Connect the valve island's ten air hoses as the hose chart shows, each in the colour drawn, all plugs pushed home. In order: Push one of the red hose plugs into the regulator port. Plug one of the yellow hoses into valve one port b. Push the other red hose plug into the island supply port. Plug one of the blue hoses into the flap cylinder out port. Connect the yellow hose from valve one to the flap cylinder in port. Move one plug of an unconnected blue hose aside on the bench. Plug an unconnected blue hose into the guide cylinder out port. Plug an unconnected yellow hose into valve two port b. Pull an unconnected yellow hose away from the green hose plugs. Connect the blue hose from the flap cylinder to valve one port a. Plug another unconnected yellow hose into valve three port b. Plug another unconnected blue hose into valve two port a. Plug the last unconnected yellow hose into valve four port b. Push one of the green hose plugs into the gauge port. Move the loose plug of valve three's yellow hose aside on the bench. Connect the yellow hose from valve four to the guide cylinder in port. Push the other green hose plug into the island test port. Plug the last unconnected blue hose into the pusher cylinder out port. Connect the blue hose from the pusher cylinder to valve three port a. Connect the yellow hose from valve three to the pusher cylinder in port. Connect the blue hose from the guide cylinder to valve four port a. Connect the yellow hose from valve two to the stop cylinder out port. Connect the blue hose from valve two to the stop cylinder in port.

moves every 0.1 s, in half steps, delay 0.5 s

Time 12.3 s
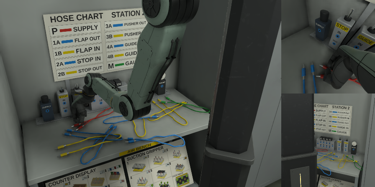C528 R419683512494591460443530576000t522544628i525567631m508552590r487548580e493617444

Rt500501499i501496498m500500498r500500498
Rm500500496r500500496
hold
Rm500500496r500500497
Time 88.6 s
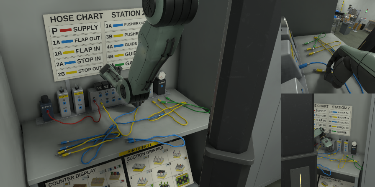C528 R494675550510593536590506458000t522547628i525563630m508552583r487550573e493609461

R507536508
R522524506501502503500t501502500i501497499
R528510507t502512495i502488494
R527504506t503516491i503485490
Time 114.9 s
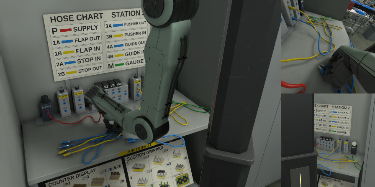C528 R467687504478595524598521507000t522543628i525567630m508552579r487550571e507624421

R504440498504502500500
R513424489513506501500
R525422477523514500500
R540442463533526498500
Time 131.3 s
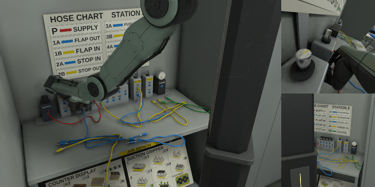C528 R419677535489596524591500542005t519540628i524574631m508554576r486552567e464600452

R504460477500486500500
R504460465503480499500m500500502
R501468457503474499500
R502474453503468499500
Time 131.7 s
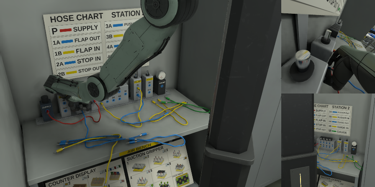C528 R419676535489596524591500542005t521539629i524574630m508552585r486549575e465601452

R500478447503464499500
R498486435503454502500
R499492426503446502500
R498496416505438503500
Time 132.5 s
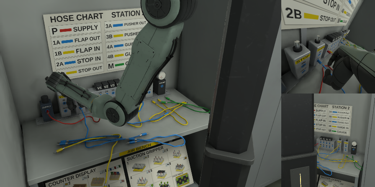C528 R419663516479596520565498576005t522539629i524574631m508552590r487549579e488619429

R493502411501432505500
R495512416501438505500
R494524425500444507500
R495540437499454506500
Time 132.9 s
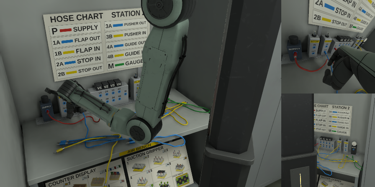C528 R418663496469595510521496598005t522539629i524574631m508552590r487549579e509624415

R496552451498464503500
R498548467498476503500
R499534481498486503500
R501520489
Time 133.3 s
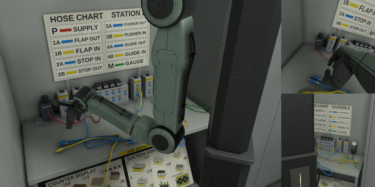C528 R416665477465594496473494596005t522539629i524574631m508552590r487549579e523624407

R500508496499498502500
hold
hold
R491508495500498496500
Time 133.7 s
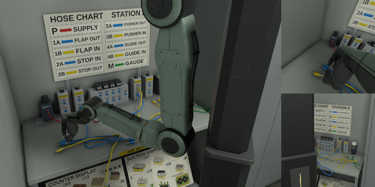C528 R415674467465593487451493587005t522539629i524574631m508552590r487549579e527624404

R483518490501498489500
R475528488500498484500
R471532486501496482500
R478532490501496487500
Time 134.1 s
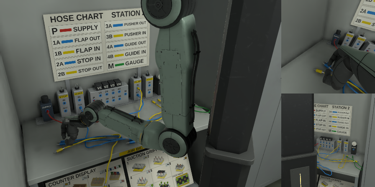C528 R415676466464592486450493586005t522539629i524574631m508552590r487549579e527624404

R490526494
R497518498
R500512500500500500500
R500506500
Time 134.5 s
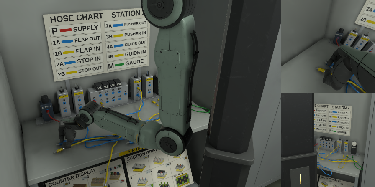C528 R412680464473595486448498585005t522539629i524574631m508552590r487549579e521625408

R500502500
hold
Rt500501500i500498500
Rt500505500i500495500
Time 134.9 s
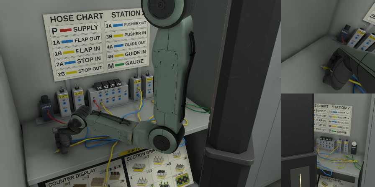C528 R409686463477596486447500585005t522539629i524574631m508552590r487549579e519625409

R500502500i500495500
R500502500t500504500i500495500
Rt501503498i501495498
Rt502513492i503486491m500500497r500500498
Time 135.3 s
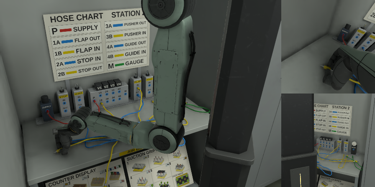C528 R409686463477596486447500585005t522539629i524574631m508552590r487549579e519625409

Rt504522485i505479484m500499496r500500496
Rt504525484i506477483m500500496
Rt504526484i506475483m500500496r500500497
Rt503522487i505478486m500500496r500500497
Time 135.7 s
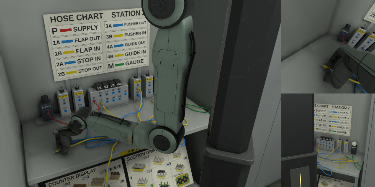C528 R409686463477596486447500585000t522543629i524569632m508552590r487549579e519625409

Rt502518490i504481489m500500496r500500497
Rt502514492i503485491m500500496r500501497
Rt502512494i503488493m500500496r500501497
Rm500500496r500501497
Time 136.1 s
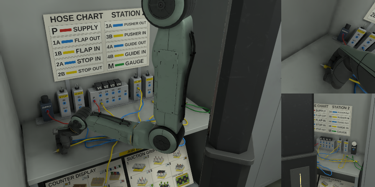C528 R409687463477596486447500585000t523544628i524568630m508552585r487549575e519625409

hold
Rm500501498r500501497
hold
R500496500
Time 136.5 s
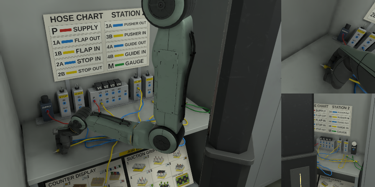C528 R409687463477596486447500585000t523544628i526568631m508552580r487549572e519625409

R500488500
R500474507
R498458520
R497442537
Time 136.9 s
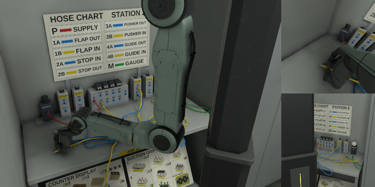C528 R409686463477596486447500585000t523544629i527568631m508553576r487551568e519625409

R496432560
R495428578
R494426587498502499500t502513493i500486491m500501500r500501500
R501430591499508497500t502515492i500485490
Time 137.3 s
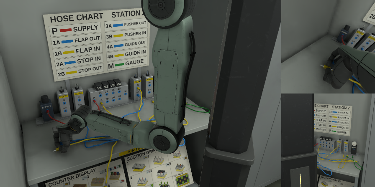C528 R410682464477596486447500585000t523544629i527568631m508553576r487551567e519625410

R511440594499520497500t503516491i502484489
R523456596495534497500t503519489i502482487
R535468600493546496500t503516491i501484489m500500499
R543478603493554496500t503519489i504482488
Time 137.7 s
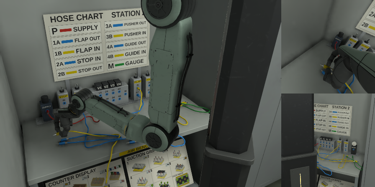C528 R409667478477596486447500585000t523544629i527568631m508553576r487551567e510625415

R551482600492558498500t503521487i504480486
R563488591492560498500t503523486i504477484
R577492579492562498500t504526484i505475482
R589498567491562500500
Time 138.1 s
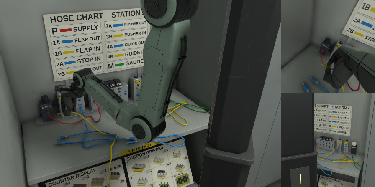C528 R412655499475596487464504593000t523544628i525568631m508554576r487552567e501623425

R597506556493564500500
R596516546493562500500i505475481
R586530535492558502500
R567540524494554503500
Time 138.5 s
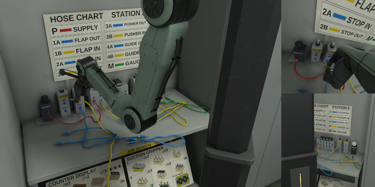C528 R422652518472596491501510599000t523544628i525568631m508554575r487552567e497621432

R549540514494556503500
R536538509495556504500
R528538507495552504500
R524544507498542503500
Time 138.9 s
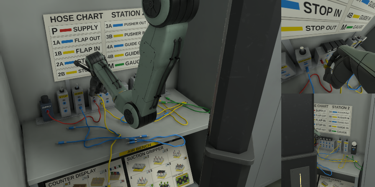C528 R445654532467594499551518584000t523544629i525568631m508554575r487552567e498620437

R523556508499530502500
R516560512499518502500
R505550519499508502500
R499534522500504500500
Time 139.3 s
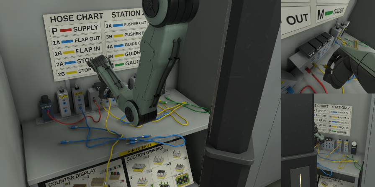C528 R455662536465593509580525555000t523544629i525568631m508554575r487552567e498619440

R494518522
R494508515
R496502507t504524484i505476482
Rt503522486i504478484
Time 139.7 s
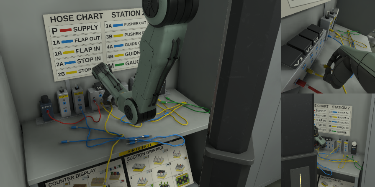C528 R459674539465592515588527538000t523544629i525568631m508554575r487552567e497618442

Rt503518490i504481488m500501499r500501499
Rt502514493i503485491m500501498r499501498
Rt501511494i502488492m500500499r500500499
Rt502511494m500500501
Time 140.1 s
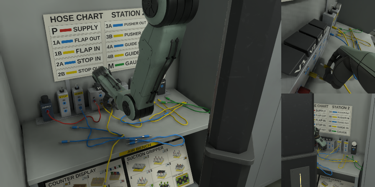C528 R458678543465593515589527537000t523544629i525568631m508554575r487552567e496617445

hold
hold
hold
hold
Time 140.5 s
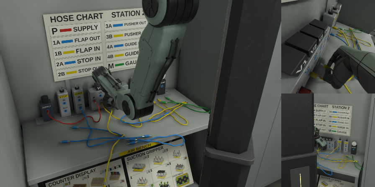C528 R458678543465593515589527537000t523544629i524568631m508555574r486553566e496617445

Rm500499501r500500501
hold
hold
hold
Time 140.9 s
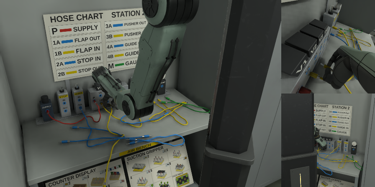C528 R458678543465593515589527537000t523544628i524568631m508555575r487552566e496617445

hold
hold
hold
hold
hold
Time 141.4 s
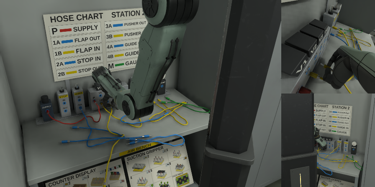C528 R458678543465593515589527537000t523544628i524568631m508554576r487552567e496617445

hold
hold
hold
hold
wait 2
